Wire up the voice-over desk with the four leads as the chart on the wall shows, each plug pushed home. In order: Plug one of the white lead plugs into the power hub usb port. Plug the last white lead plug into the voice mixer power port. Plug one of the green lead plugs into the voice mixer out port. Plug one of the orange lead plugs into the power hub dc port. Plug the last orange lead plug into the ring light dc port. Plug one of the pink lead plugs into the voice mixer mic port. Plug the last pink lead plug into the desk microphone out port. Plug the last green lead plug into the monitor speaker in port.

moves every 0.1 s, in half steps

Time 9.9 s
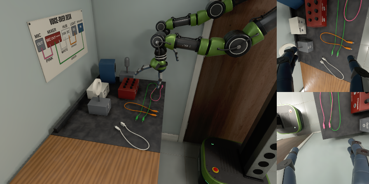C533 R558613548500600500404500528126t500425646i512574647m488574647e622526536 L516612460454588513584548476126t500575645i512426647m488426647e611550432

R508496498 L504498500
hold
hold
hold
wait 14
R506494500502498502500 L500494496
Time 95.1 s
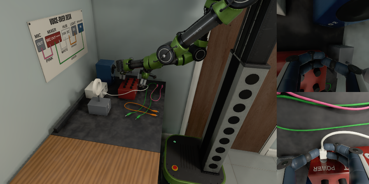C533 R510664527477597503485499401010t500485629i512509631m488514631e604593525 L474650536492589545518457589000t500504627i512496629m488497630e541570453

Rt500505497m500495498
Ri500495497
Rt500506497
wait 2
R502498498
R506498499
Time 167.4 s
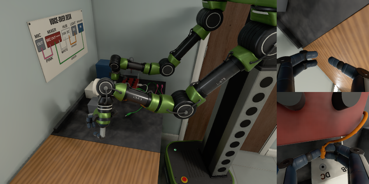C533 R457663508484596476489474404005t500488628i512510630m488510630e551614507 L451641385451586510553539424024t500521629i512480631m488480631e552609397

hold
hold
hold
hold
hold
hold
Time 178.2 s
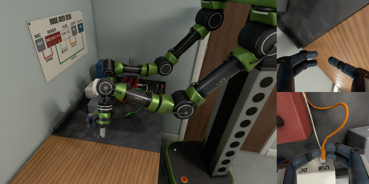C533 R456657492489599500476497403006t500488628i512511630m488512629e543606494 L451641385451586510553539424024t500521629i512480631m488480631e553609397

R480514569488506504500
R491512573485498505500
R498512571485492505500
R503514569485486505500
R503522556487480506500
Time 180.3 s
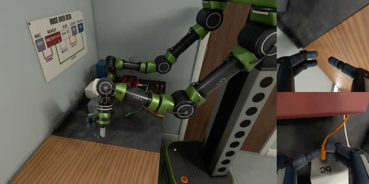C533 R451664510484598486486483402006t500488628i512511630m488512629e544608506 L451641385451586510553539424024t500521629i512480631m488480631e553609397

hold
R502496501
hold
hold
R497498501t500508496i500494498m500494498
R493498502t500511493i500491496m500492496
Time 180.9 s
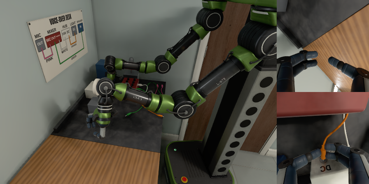C533 R450663510484598486486483402005t500489627i512511630m488512630e543608506 L451641385451586510553539424024t500521629i512480631m488480631e553609397

R489498502i500490495m500491496
R486498504
R486496504t500510494m500490495
R483496505
R482496504
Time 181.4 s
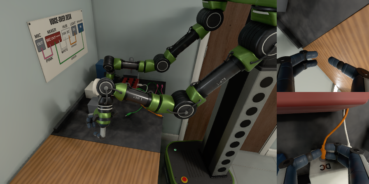C533 R448664510485598486486484402004t500489627i512511630m488511630e541606506 L451641385451586510553539424024t500521629i512480631m488480631e552609397

R479496505
hold
hold
hold
hold
R497494501t500509495m500492496
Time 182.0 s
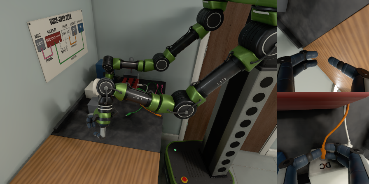C533 R447664510485598486486484402004t500489627i512511630m488511630e540604506 L451641385451586510553539424024t500521629i512480631m488480631e552609397

R503494499t500508496i500492496m500493496
R504494499t500506497i500493497m500494497
R507496498t500506497i500494497
Rm500495497
Rt500505497m500495497
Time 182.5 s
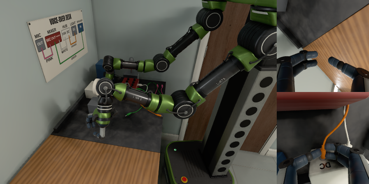C533 R447664510484598486486483402005t500489628i512511630m488511630e541605506 L450641385451587510553539424024t500521629i512480631m488480631e552609397

Rt500502499i500498498m500498499
Rt500496501i500504500m500504500
Rt500491501i500509500m500508500
Rt500491501i500509500m500508500
Rt500493501
Rt500498500i500503500
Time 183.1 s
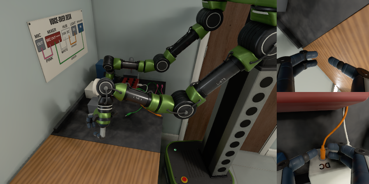C533 R448663510484598486486483402023t500479629i512519630m488519630e541606506 L451641385451586510553539424024t500521629i512480631m488480631e553609397

hold
hold
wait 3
R506486502i500499500 L516510516506488508500
R509472505t500503499i500498499m500498499 L530524534512474515500
R511450506t500500501i500499500m500500501 L553538555521458520500
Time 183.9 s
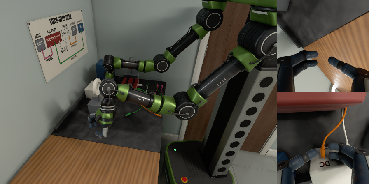C533 R448661511484598486486483402022t500480629i512519630m488519630e541606506 L453643388446584509556543430024t500521629i512480631m488480631e555611397

R511432504497504501500t500502500i500498500m500498500 L570544567528448523500
R504422495489516507500t500502501i500497501m500497501 L584548574533442520500
R495422483478532514500t500505500i500495500m500495500 L592548577536438517500
R486432474470550519500i500495500m500495500 L595548578538438511500
R480442467462562523500t500505500i500495500m500495500 L597544579540438508500
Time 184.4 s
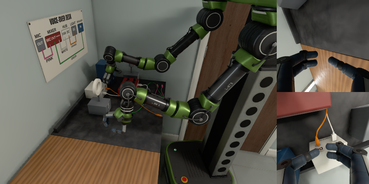C533 R447648508474594479471472409013t500484629i512514631m488515631e542607507 L469652402434575503571563467024t500521629i512480631m488480631e574623401

R477454469459568521500t500505500i500495500m500495500 L597540581541438504500
R478462471457572521500t500501500i500499500m500499500 L595536580540440499500
R479470476455572518500t500503499i500497499m500497499 L594532582540440495500
R480476478454572516500t500505500i500495500m500495500 L593528584537440490500
R481482483453572513500t500504500 L592524583537440485500
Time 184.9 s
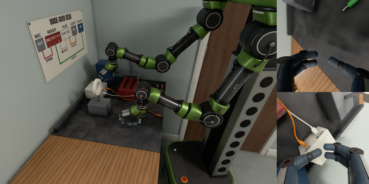C533 R442641503449582472441444443002t500490629i512509630m488509631e543608509 L487659417436577496576564514024t500521629i512480631m488480631e590628403

R480486484452574509500t500504500i500495500m500495500 L592522581536442481500
R479492486451574506500t500501500i500499500m500499500 L593518579535442478500
R479496488451574502500t500503499i500498499m500498499 L594514576533442473500
R480500491449572499500t500505497i500497498m500497498 L595512574531444471500
R479502493446572496500t500506497i500496498m500496498 L596508570529444466500
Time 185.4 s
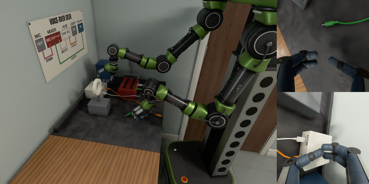C533 R438640500435572476428431491000t500494628i512505630m488506630e545609511 L503662431450586491571547552024t500521629i512480631m488480631e599630404

R479504493446570491500i500496498m500496498 L599504569528446461500
R479504493445570489500 L602498566528446457500
R479504493441570486500m500497499 L605492563527448454500
R480502491440568483500i500497499m500497499 L604488560525452452500
R482502491440566479500 L595482550523458453500
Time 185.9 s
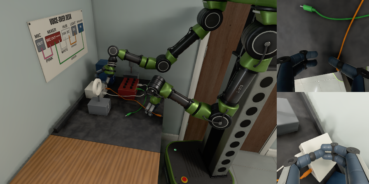C533 R432641499430569483435447555000t500496627i512504629m488504629e545609513 L525662445481598495554514583024t500521629i512480631m488480631e603630403

R483500488438564476500 L581480541520466456500
R484498486435562473500t500503499 L555484526513478469500
R483496483434562470500t500504498
R484494479433560468500 L513496505
R485490478433556468500i500497498m500497498
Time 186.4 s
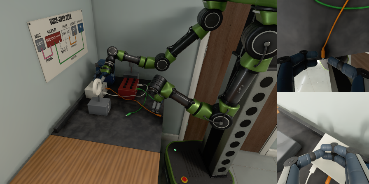C533 R429641496435574481461490591000t500496627i512504630m488504630e544608515 L534660449498600501545500590024t500521629i512480631m488480631e604631403

R488488473432554465500
R490486469430550463500
R492486463429548460500
R493486459428546458500
R496486456429542456500
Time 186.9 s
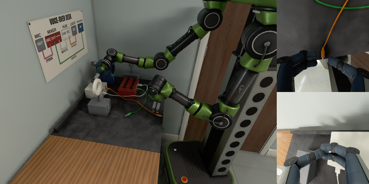C533 R427639489446576465497540592000t500496627i512504629m488504629e542607516 L534660449499600501545500590024t500521629i512480631m488480631e604631403

R500484451427540453500
R505486444428536451500
R509488439427534449500
R516496431430530446500
R519500428430528446500
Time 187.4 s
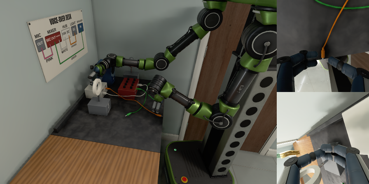C533 R428637478460569440535572560000t500496627i512504629m488504629e542607515 L534660449499600501545500590024t500521629i512480631m488480631e604631403

R523506428438522448500
R523510436448518456500
R518508455466512471500
R511504474
hold
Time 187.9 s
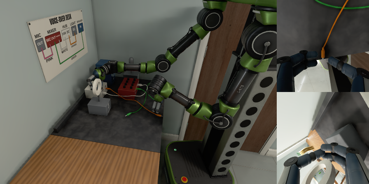C533 R431638468468558425557575534000t500496627i512504629m488504629e545609512 L534660449499600501545500590024t500521629i512480631m488480631e604631403

hold
hold
R503498499500500500500
hold
hold
hold
L501500498
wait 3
L506526500500492500500t500497500i500503500m500503500
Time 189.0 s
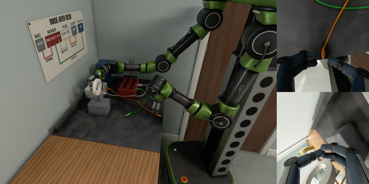C533 R431638467468558425557575533000t500496627i512504629m488504629e545609512 L534660449499600501545500590024t500521629i512480631m488480631e604631403

L508550503500484500500t500498499i500502499m500502499
L508560501t500498500i500502500m500502500
L506554500t500498499i500501499m500501499
L504544499t500501500i500500501m500500501
L502538501t500498500i500502500m500502500
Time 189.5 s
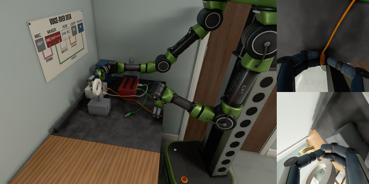C533 R431638467468558425557575533000t500496627i512504629m488504629e545609512 L535671449499600501538500592019t500519629i512482630m488482630e608631401

L502526501t500496498i500503499m500503499
Lt500494497i500505498m500505498
Lt500501501i500499500m500499500
Lt500500503i500503501m500502501
Lt500499503i500503502m500503502
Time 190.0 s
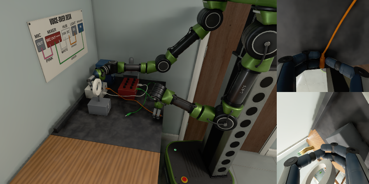C533 R431638467468558425557575533000t500496627i512504629m488504629e545609512 L535672449499600501538500592011t500514627i512486630m488486629e608631401

hold
Lt500497502i500505501m500504501
Lt500502501i500505500m500499500
Lt500501501i500501500m500501500
Lt500499500i500502499m500503499
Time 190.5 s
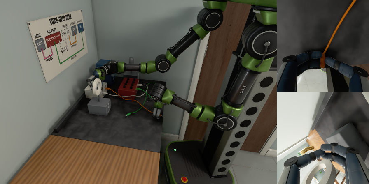C533 R431638467468558425557575533000t500496627i512504629m488504629e545609512 L535672449499600501538500592007t500513628i512490631m488488630e608631401

Lt500496499i500503498m500504499
Lt500494498i500504498m500505498
hold
L501496496i500504498
L501486496
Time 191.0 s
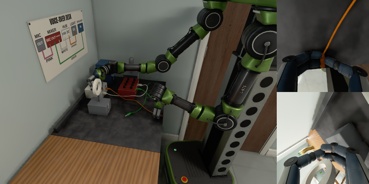C533 R431638467468558425557575533000t500496627i512504629m488504629e545609512 L535672449499600501538500592005t500512628i512490630m488489630e608631401

L501474496
L501462498
L502458501
L502460501
L502472501
